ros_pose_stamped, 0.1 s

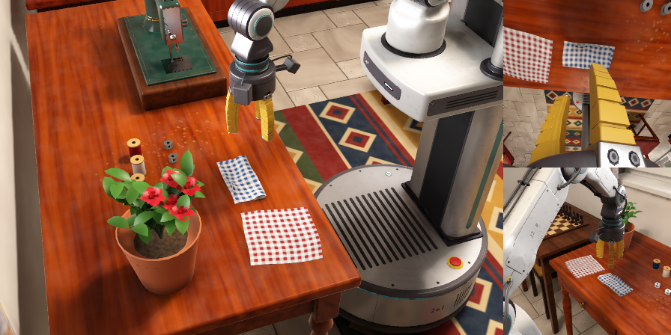R 523 174 897, 0 0 -100, 38 -93 0, 61. Camera 805 1067 1631, -22 -71 -67, -95 31 -2
pose: {position: {x: 0.5227, y: 0.1740, z: 0.8973}, orientation: {x: 0.981, y: 0.192, z: -0.001, w: 0.001}}
gripper: {position: 0.0615}

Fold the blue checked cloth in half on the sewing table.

finished: true
